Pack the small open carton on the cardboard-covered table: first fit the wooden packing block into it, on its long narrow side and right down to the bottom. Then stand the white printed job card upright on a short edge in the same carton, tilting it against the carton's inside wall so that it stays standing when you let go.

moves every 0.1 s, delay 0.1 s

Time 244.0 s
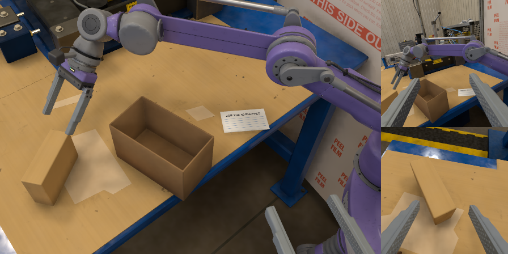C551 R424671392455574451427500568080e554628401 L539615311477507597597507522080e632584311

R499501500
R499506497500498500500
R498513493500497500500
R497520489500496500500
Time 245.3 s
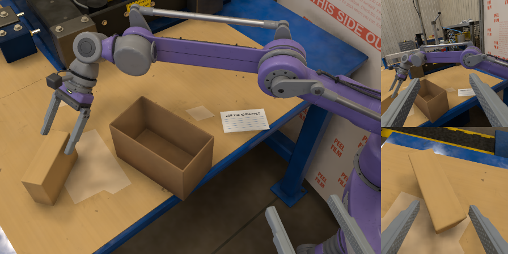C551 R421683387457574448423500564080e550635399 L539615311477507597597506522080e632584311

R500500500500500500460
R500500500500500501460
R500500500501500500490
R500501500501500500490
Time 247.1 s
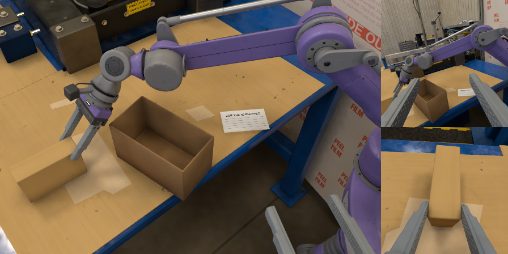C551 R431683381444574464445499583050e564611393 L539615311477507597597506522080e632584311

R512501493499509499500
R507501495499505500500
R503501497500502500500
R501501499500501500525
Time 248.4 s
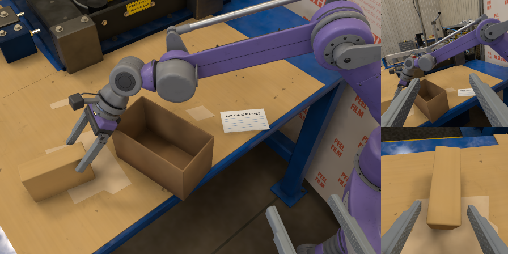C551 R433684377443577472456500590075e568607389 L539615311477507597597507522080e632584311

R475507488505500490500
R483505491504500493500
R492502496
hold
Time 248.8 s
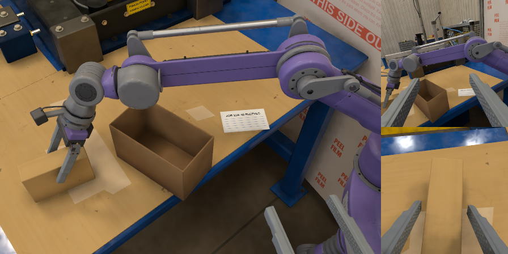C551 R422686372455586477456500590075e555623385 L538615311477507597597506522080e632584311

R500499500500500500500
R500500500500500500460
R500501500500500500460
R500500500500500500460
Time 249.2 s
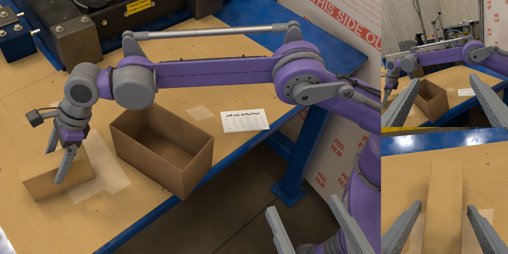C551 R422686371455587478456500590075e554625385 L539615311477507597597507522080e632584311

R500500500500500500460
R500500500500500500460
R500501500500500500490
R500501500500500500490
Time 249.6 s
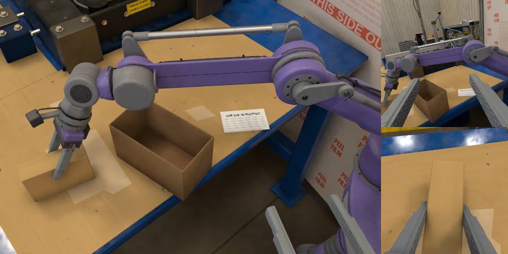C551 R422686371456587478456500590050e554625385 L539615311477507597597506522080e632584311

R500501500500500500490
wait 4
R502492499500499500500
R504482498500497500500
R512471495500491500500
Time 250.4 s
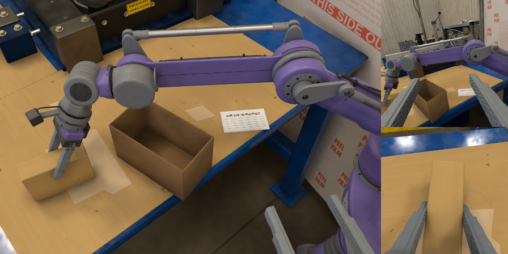C551 R422685371456587477455501589050e554625385 L538615311477507597597506522080e632584311

R520465492500485501500
R524464491500482501500
R524466492500482500500
R523470493500482500500
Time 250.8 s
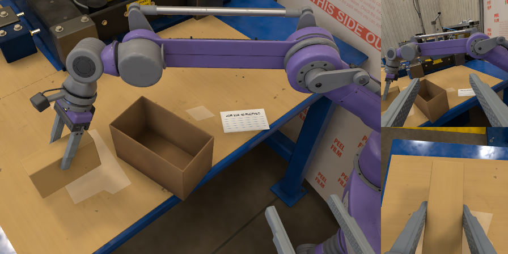C551 R431670368461587468436500577050e558618386 L539615311477507597597507522080e632584311

R523472494500481500500
R524475495500481500500
R524477496499482500500
R523479497499482500500
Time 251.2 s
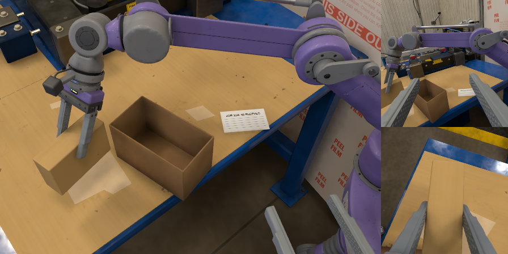C551 R441659365472587459417500556050e562613387 L538615311477507597597506522080e632584311

R523481498500481500500
R523484499500481500500
R523485500500482499500
R522487502500482499500
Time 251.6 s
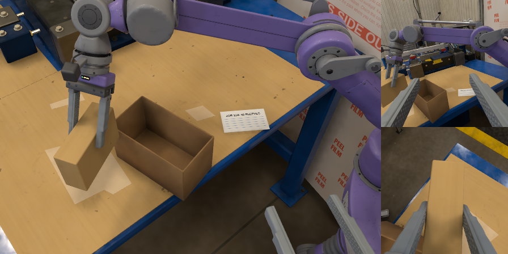C551 R451651364484587452405500531050e563612388 L538615311477507597597506522080e632584311

R522489503500481500500
R522492504500481500500
R522493504500482500500
R522494506500482500500
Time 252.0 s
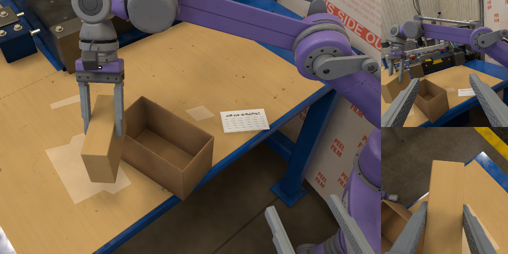C551 R460647366498587450400500503050e562613390 L538615311477507597597506522080e632584311

R522495507500481500500
R521497509500481500500
R521499510500482500500
R521500510500482500500
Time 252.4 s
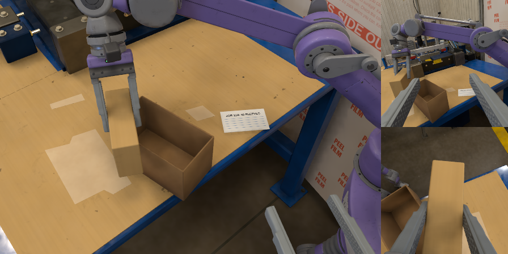C551 R470646369512587452403500475050e562613390 L538615311477507597597506522080e632584311

R521501511500482500500
R520502512500481499500
R520503514500481499500
R519504515500482500500
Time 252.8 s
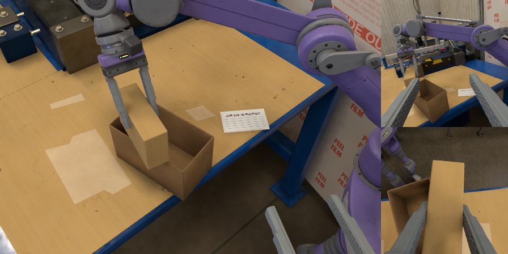C551 R479647374525587457414500449050e564611391 L539615311477507597597506522080e632584311

R520505516500482500500
R519506517500482500500
R517506517500482500500
R513505514500486500500
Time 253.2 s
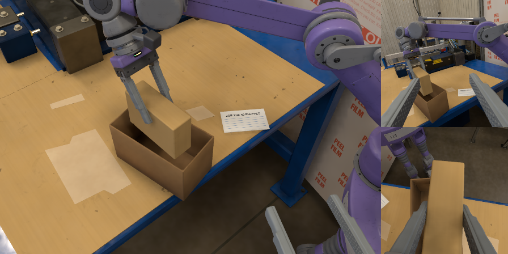C551 R487649381536587465431500428050e567608392 L539615311477507597597506522080e632584311

R509504509500491499500
R505501504
R501499501500499500500
R500499500
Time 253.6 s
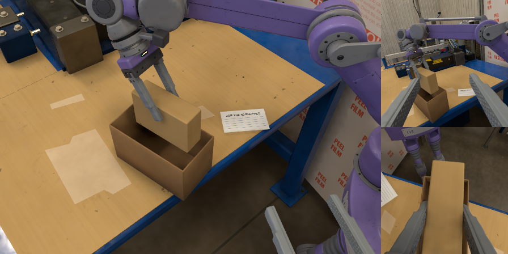C551 R490651384540586469439500420050e568607392 L538615311477507597597506522080e632584311

hold
R500501500
R500507500
R500517500
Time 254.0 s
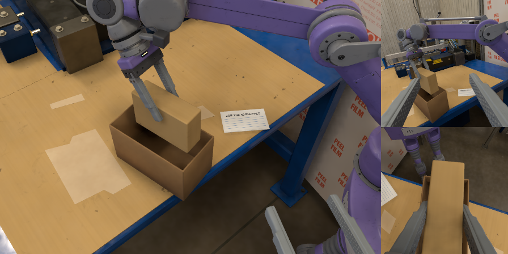C551 R490652384540586469439500420050e568607392 L539615311477507597597506522080e632584311

R500530500
R500540500
R500545500
R500545500
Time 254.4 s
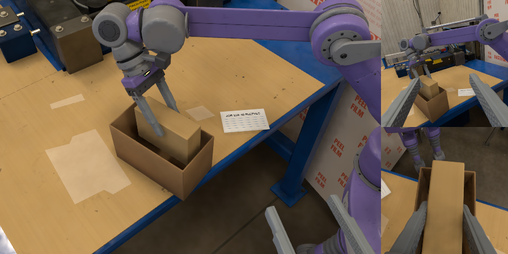C551 R490666384540586469439500420050e569606392 L539615311477507597597506522080e632584311

R499541500
R499534500
R500523500
R501514500501500500514
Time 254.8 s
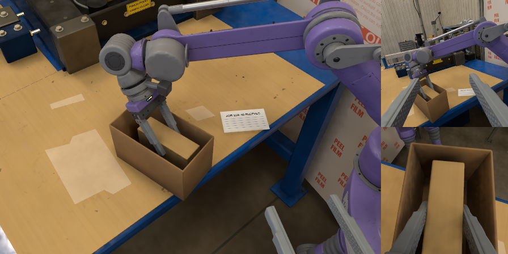C551 R490684384540586469439500420050e567608392 L538615311477507597597506522080e632584311

R500506500501500500509
hold
hold
hold
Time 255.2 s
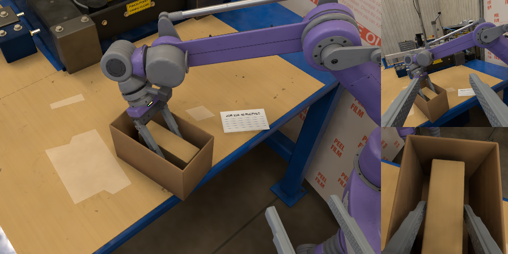C551 R490686384540587470439501420059e566609392 L539615311477507597597506522080e632584311

hold
R500490500
R500479500
R500465500
R502455501500499501500
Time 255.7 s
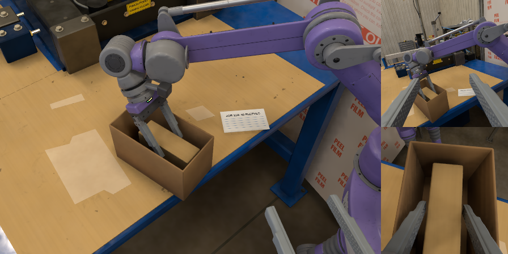C551 R490682384540587470439500420059e567608392 L539615311477507597597506522080e632584311

R510458506501497505500
R518468512502495509500
R526480517503492512500
R530490519504490514521
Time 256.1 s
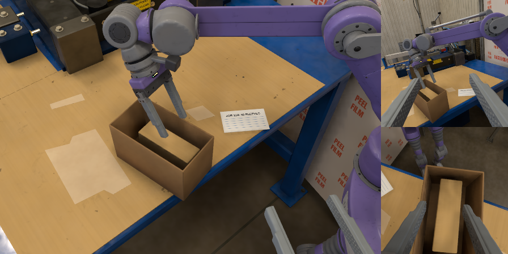C551 R494665387535590473443498418059e576600391 L538615311477507597597506522080e632584311

R531497520504490515500
R531501521505490515500
R531505521505490515500
R531508520504490515500
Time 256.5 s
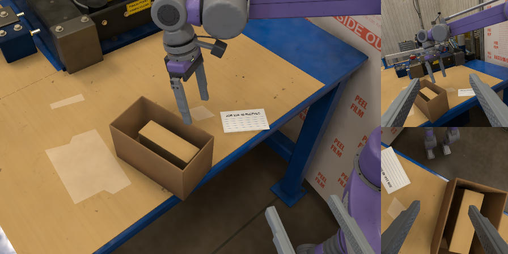C551 R507662395518597483457492410080e598587389 L539615311477507597597506522080e632584311

R531511520504490515500
R530514520505490515500
R530518520505490515500
R530522520505490515500
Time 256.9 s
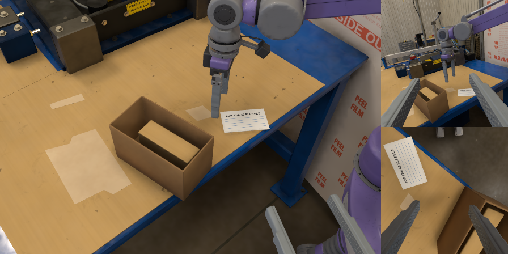C551 R521667404497599490473490404080e621582386 L539615311477507597597506522080e632584311

R531526520504490515500
R531528519504490515500
R530532519505490515500
R530535519505490515500
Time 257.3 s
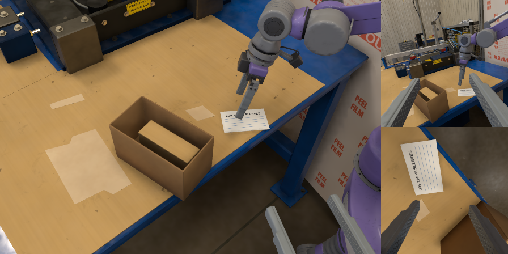C551 R534678413475597494490491401080e639583379 L539615311477507597597506522080e632584311

R529537518504490514500
R526536517504491513500
R520528513504494510500
R513519508503496506500
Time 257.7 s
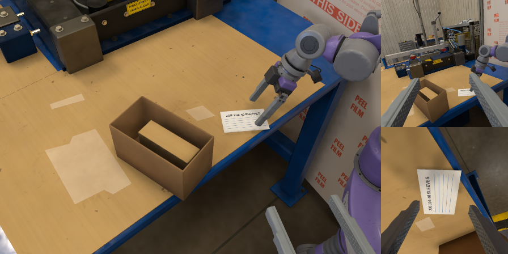C551 R547694420455589495506497400080e641584372 L539615311477507597597507522080e632584311

R507510503
R502503501
R500500500500500500500
hold
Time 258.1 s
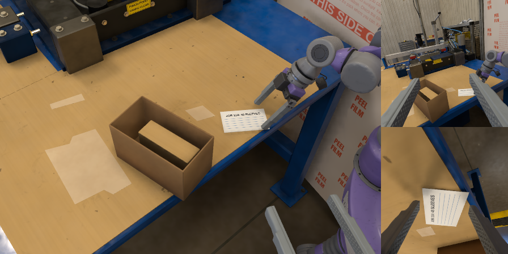C551 R550699422450587495510500401080e637583373 L539615311477507597597506522080e632584311

hold
R501505501500500499500
R501510501
R501510501
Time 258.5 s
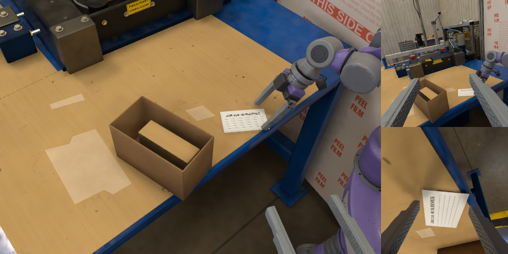C551 R551700423450587495510500401080e636583374 L539615311477507597597507522080e632584311

R500507500
R500504500
hold
R500501500500500500460
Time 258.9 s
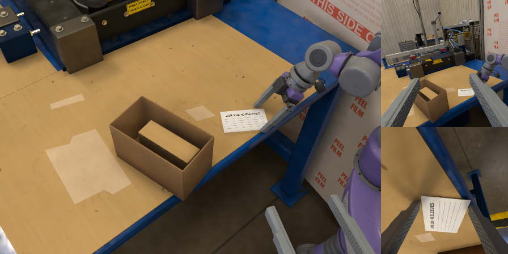C551 R551703423450587495510500401080e632582377 L539615311477507597597507522080e632584311

R500501500500500500460
R500501500499500500460
hold
R500501499499500499490
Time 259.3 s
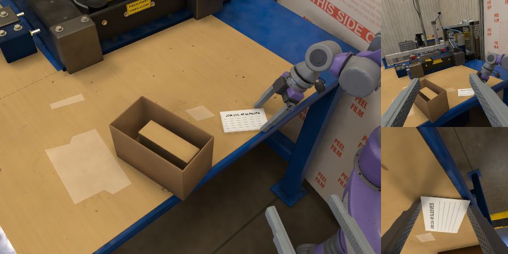C551 R551703423450586495510500401075e632582377 L539615311477507597597507522080e632584311

R500501499500500499490
R500501500500500500490
R500501500
hold
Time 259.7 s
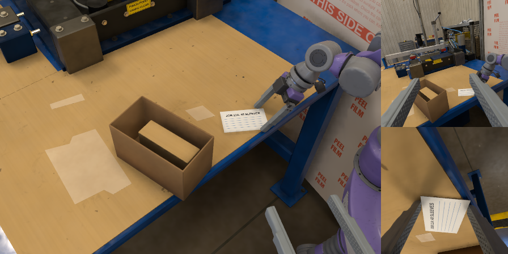C551 R551703423450587495510501401075e632582377 L539615311477507597597506522080e632584311

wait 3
R499492499499501499500
R497482498498502499500
R491471494495507497500
R485464490491511495500
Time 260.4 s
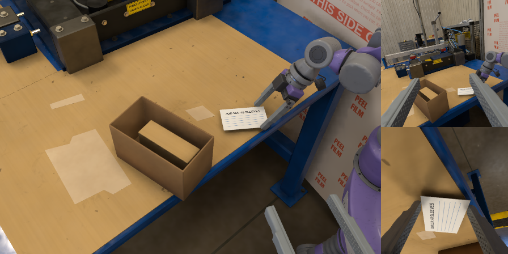C551 R550699423451587495509499400075e636583373 L538615311477507597597506522080e632584311

R482462488489513495500
R481463487489514495500
R481465487489515494500
R481466487489515494500 L500500500
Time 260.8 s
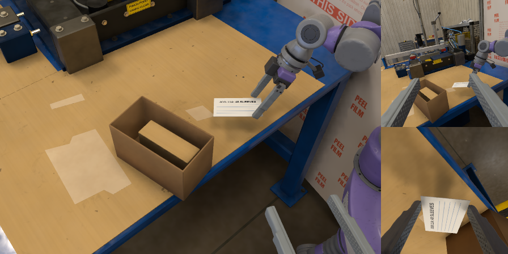C551 R543683418457590491489485402075e646585370 L539615311477507597597506522080e632584311

R481468488489514495500
R481469488489514495500
R481471488488514494500
R481472487488514494500
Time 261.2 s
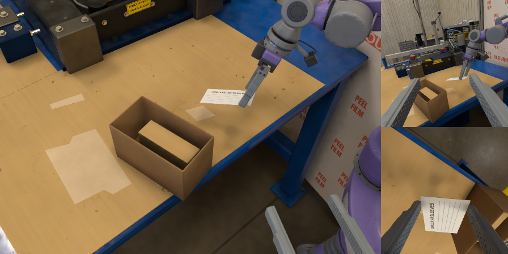C551 R535669412463592485466472410075e645584373 L539615311477507597597506522080e632584311

R481474487489514495500
R481475487489514494500
R481477487489514494500
R480479487489514494500
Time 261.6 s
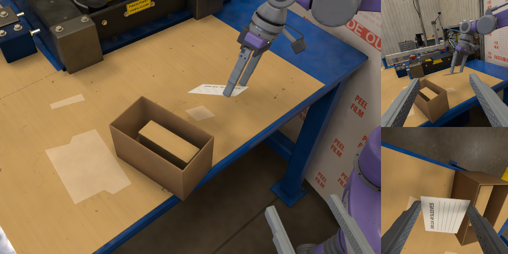C551 R527657407467592477445462426075e640583377 L539615311477507597597507522080e632584311

R480480487489514495500
R481481487489514495500
R481483487489514494500
R481484488489515494500
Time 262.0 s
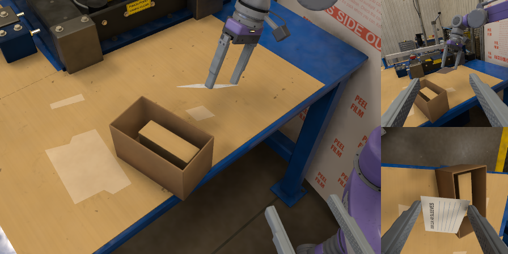C551 R518648401469590469428457446075e633582381 L538615311477507597597506522080e632584311

R480486488489515494500
R480487487488514495500
R480489487489514495500
R480490487489514494500
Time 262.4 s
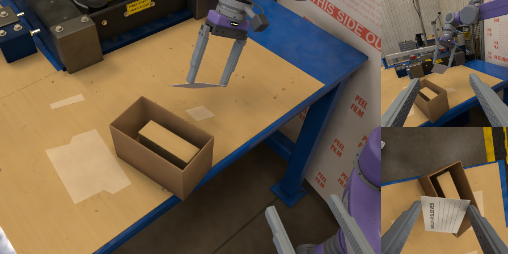C551 R510642396470587461414457471075e626582384 L539615311477507597597506522080e632584311

R480492487489514494500
R480494488489514494500
R480495488489514494500
R480496488489514495500
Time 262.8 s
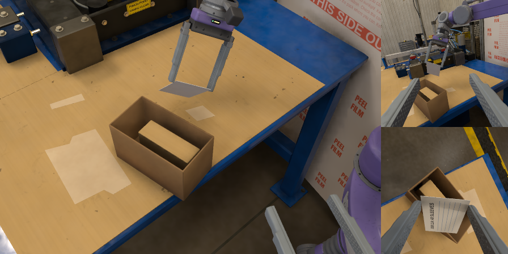C551 R501638390469583454407463497075e619582387 L539615311477507597597506522080e632584311

R480498488489514495500
R480500487489515494500
R480502487489515494500
R480503488489514494500
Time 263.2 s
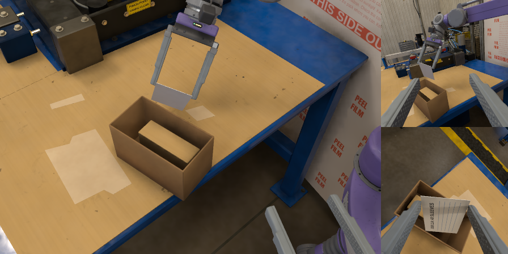C551 R492638385465578447406473523075e614583388 L539615311477507597597507522080e632584311

R480504488489514494500
R479505488489514495500
R480507489489514495500
R481508489490514494500
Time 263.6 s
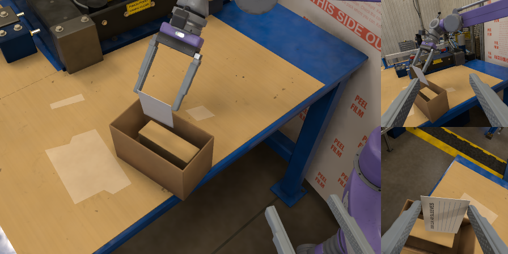C551 R483639380460572443412487546075e608584389 L539615311477507597597506522080e632584311

R485507491492511495500
R490505494495507497500
R495503498497503499500
R499501500499501500500
